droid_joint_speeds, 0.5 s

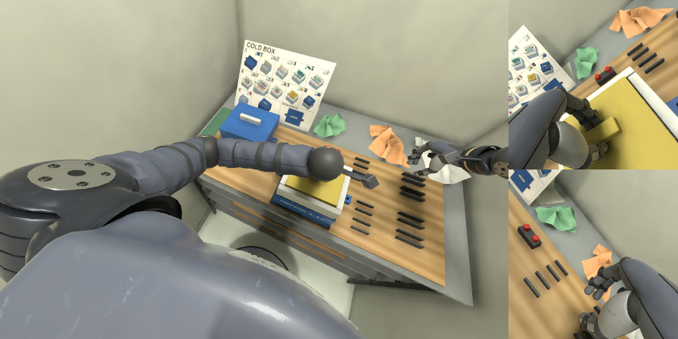R joints 97 58 -116 96 74 -35 28, 595 -289 201, 0 0 -100, 94 35 0, 25, tips 15 27 124, 24 67 125, 7 67 125, -10 40 66, -21 39 59. L joints 47 13 -71 113 15 -103 75, 454 -26 169, -1 -1 -100, -100 -1 1, 19, tips 15 -29 124, 24 -63 125, 6 -63 125, -10 -43 56, -22 -41 51. Torso joints 810. Base. Camera 109 30 684, 44 23 -87, 45 -89 0

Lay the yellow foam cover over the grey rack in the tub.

[0.00, 0.00, 0.00, 0.00, 0.00, 0.00, 0.00, 0.74, 0.000, 0.000, 0.000, 0.000, 0.000, 0.000, 0.000, 0.000, 0.000, 0.000, 0.000, 0.000, 0.000, 0.000, 0.000, -0.03, 0.00, -0.03, -0.03, -0.04, 0.04, 0.01, 0.95, 0.001, 0.008, 0.003, 0.000, -0.004, 0.002, 0.000, -0.003, 0.003, 0.000, 0.000, 0.000, 0.000, 0.000, 0.000, 0.000, 0.000, 0.000, 0.000]
